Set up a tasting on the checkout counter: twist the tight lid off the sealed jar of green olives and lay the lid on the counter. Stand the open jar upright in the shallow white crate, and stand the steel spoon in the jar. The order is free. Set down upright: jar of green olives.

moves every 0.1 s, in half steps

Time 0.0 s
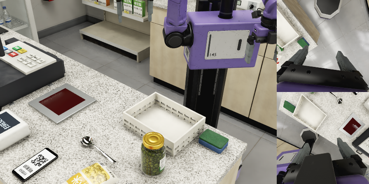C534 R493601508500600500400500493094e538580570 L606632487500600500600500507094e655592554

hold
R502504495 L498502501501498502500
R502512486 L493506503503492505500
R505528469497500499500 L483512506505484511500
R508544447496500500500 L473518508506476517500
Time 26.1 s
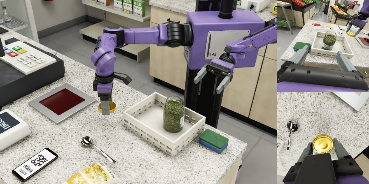C534 R463688490500600500507500600070e467645572 L565667503436539434428499569094e672606540

R458598504500534500500 L607468529e612480554
R464586504498528501500 L597470527e604488557
R478566501498518501500 L576476521e583494549
R489550501498510501500 L555484514e558496539
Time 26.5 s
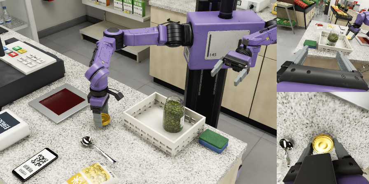C534 R457702491500600500522500598070e467649574 L581662508436539434428499570094e690604550

R497530499 L529492506
R499518498
R500508500
R500504500500500500518
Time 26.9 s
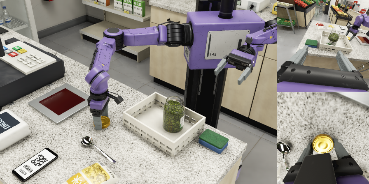C534 R457705491500600500523500597072e467649574 L584662508436539434428499569094e694603553

hold
hold
L500498500
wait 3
R500492500
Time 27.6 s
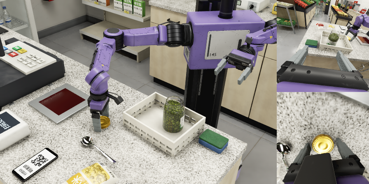C534 R457706491500600500523500597088e467649574 L584662508436539434428500569094e694603553

R500480500
R503464492500502500500
R507454481500504500500
R516458459501510502500
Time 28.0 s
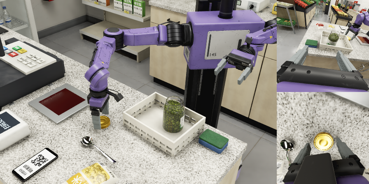C534 R457701489500600500524500597088e467648573 L584662508436539434428500569094e694603553

R523470436502518504500
R529486411503524505500e534464409
R531496397503528505500e548470391
R534504389503528505500e564478382
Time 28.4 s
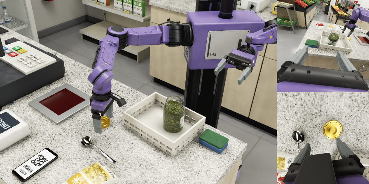C534 R461697478498600501535500594088e473641558 L584662508436539434428500569094e694603553

R536504388501530506500
R536500393500528504500
R534498402500526504500
R528498423498520505500
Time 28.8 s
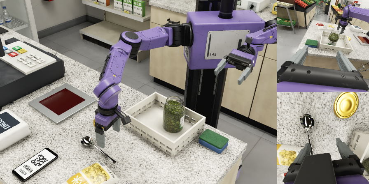C534 R468697457496600504552499585088e488640537 L584662508436539434428500569094e694603553

R519500447498514505500
R509502472
R501500488498502501500
hold
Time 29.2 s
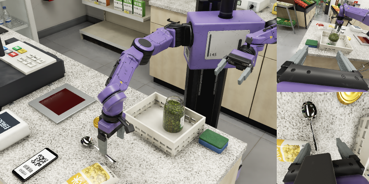C534 R471697450494600504558500582088e498642528 L584662508436539434428500569094e694603553

hold
hold
R503508501500502500500
R504516503500504500500
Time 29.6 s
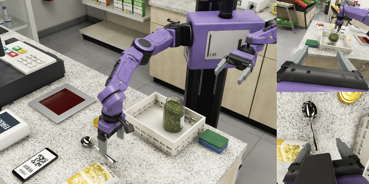C534 R471698450494600504558500581088e498642528 L584662508436539434428499569094e694603553

R504526503500504500500
R504530503500504500500
R503532501
R503530501500502500500
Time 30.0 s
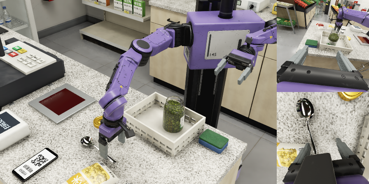C534 R471703451494600504560500580088e497644529 L584662508436539434428499569094e694603553

R500524500
R500516500
R500510500
hold
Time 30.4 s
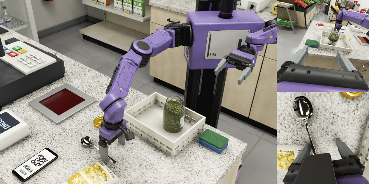C534 R471705451494600504560500580088e497645529 L584662508436539434428500569094e694603553

hold
hold
R500506500500500500494
hold
R500506500501500502494
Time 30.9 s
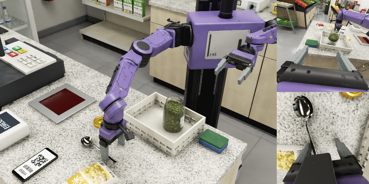C534 R472705451495600504560500580077e497646529 L584662508436539434428500569094e694603553

hold
R499506498501500502494
hold
R499506498500500500494
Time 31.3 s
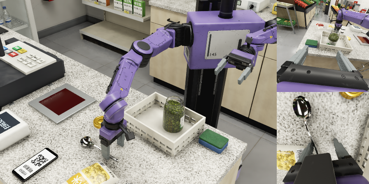C534 R472705451494600504560500580066e497646529 L584662508436539434428500569094e694603553

hold
R499506498500500500494
hold
R499506498500500500494
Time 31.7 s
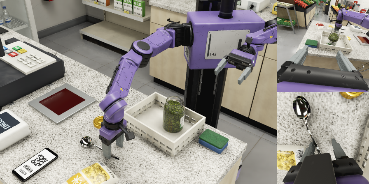C534 R472705451494600504560500580054e497646529 L584662508436539434428500569094e694603553

hold
R499506498500500500494
hold
R499506498501500502494
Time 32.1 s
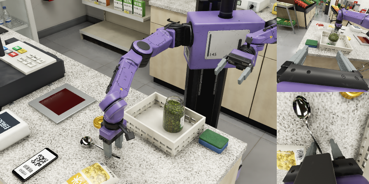C534 R472705451495600504560500580043e497646529 L584662508436539434428500569094e694603553

hold
R499506498500500500494
hold
R499506498500500500494
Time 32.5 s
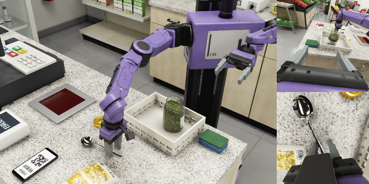C534 R472705451495600504560500580038e497646529 L584662508436539434428500569094e694603553

hold
R499506498501500502494
hold
R499506498500500500494
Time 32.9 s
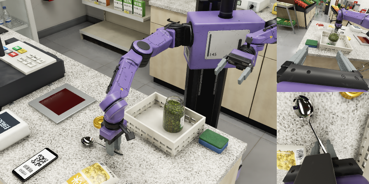C534 R472705451494600504560500580021e497646529 L584661508436539434428500569094e694603553

hold
R496506497500500500494 L499502498
hold
R496506497500502500495
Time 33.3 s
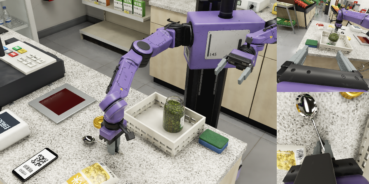C534 R472705451494600504560500580010e497646529 L584662508436539434428500569094e694603553

hold
R499506498500500500497
hold
R499506498501500502497
